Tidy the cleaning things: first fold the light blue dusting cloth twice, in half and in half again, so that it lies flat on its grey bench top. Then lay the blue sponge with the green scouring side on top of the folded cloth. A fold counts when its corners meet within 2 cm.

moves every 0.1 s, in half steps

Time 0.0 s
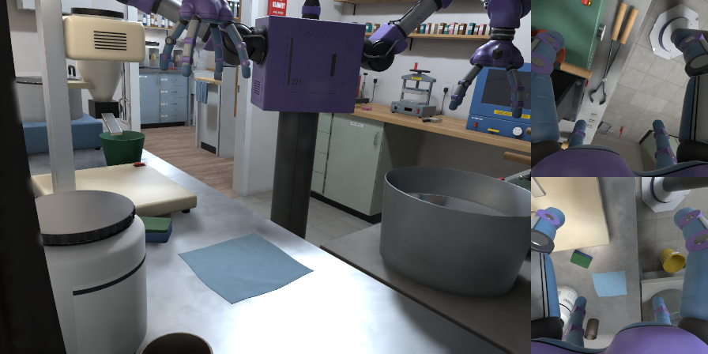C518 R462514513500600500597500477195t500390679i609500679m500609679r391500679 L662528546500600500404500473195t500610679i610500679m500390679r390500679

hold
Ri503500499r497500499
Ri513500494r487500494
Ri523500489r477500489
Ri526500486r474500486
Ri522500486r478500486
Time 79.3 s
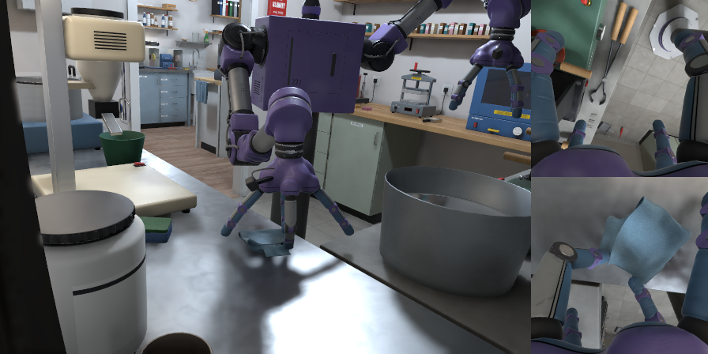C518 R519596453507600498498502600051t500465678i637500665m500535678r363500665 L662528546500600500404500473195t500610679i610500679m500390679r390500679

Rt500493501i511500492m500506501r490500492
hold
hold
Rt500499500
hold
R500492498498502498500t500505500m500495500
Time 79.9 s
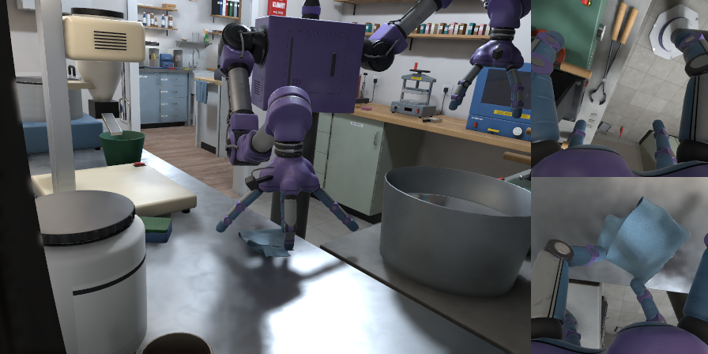C518 R519596453507600499497501600063t500458679i646500658m500541679r354500658 L662528546500600500404500473195t500610679i610500679m500390679r390500679

R500472494488508497500
R497458490482514495500t500505500
R495468486486522495500t500505500m500495500
R493484482496530496500t500501499m500497499
R493494482500534498500t500501500m500499500
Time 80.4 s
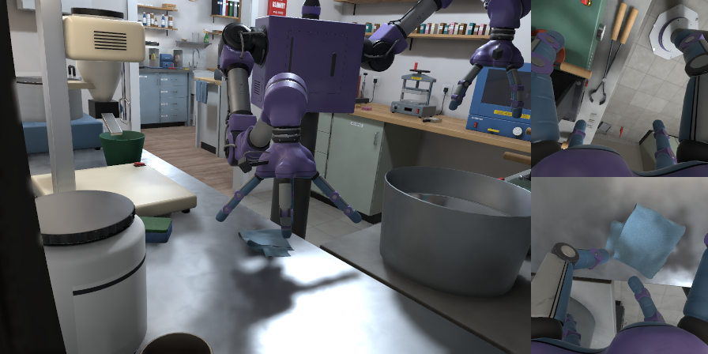C518 R518589449509599488514511598049t500466679i646500658m500534679r354500658 L662528546500600500404500473195t500610679i610500679m500390679r390500679

R495494484500534498500t500502499m500497499
R493496484500532496500t500506498i496500504m500493497r503500502
R493498484502532496500t500500501i498500502m500500501
R493500486502534498500t500499500i500500501m500499500r499500499
R493498488502528498500t500498502i502500498m500503502
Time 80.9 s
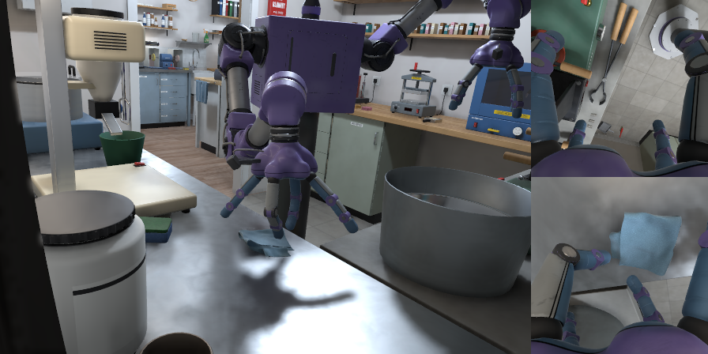C518 R516589445508599486545509589045t500467678i644500660m500532678r357500659 L662528546500600500404500473195t500610679i610500679m500390679r390500679

R496498494500516498500
R498500498
Ri503500497
hold
R502502500502496502500t500509500i503500497m500492500
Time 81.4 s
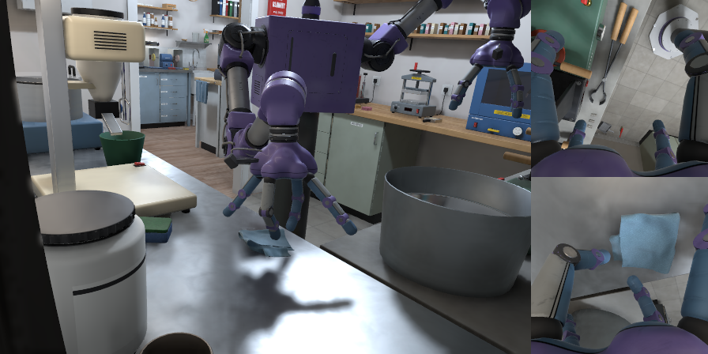C518 R516588444508599486551509586046t500467679i643500660m500533679r354500657 L662528546500600500404500473195t500610679i610500679m500390679r390500679

R508512500506490502500t500506499m500490500
R514520499510484501500t500506500m500495500
R516524501512480503500t500505500m500495500
R514520501512482501500t500504499i503500497m500496498r502500501
R510510499506490500500t500502500i504500496m500498500r501500500
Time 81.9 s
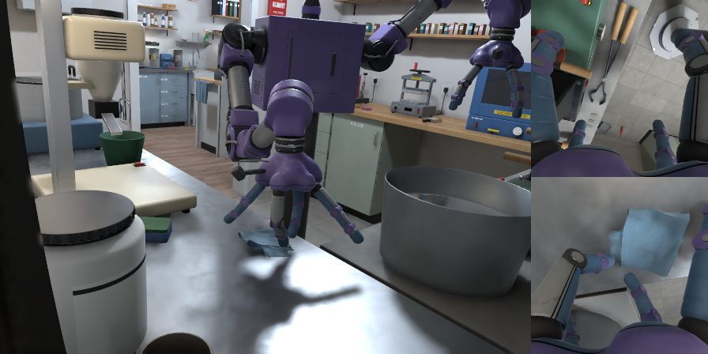C518 R519593445507600496538501592028t500477679i642500661m500524679r355500658 L662528546500600500404500473195t500610679i610500679m500390679r390500679

Rt500503498i503500497m500496498r501500500
Rt500500501i504500496m500500501r498500499
Rt500502499m500497499r499500500
R498504500500500502500t500499501m500501501r499500500
R498512500502500502500i503500497
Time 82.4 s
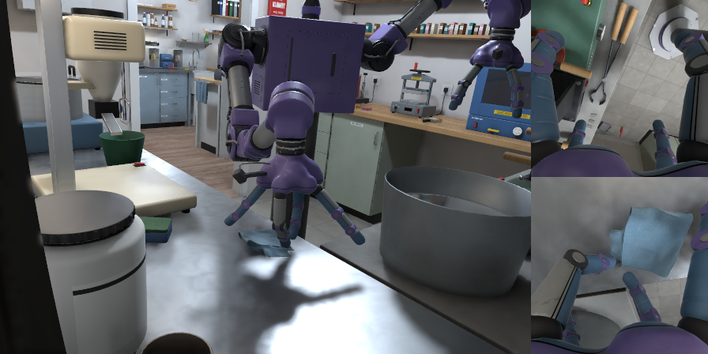C518 R519594445507600496537501593023t500478678i641500662m500521678r354500657 L662528546500600500404500473195t500610679i610500679m500390679r390500679

R500520500506500504500
R500522500506502504500i503500497
R502520500504502504500i506500494
hold
hold
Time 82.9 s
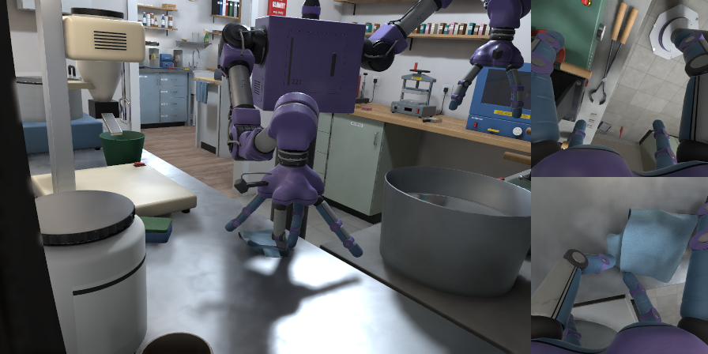C518 R519598445504600500538498593025t500477679i640500663m500522679r355500658 L662528546500600500404500473195t500610679i610500679m500390679r390500679

hold
hold
R498502500
R498504500
R500506500
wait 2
R500504502502496500500m500499500
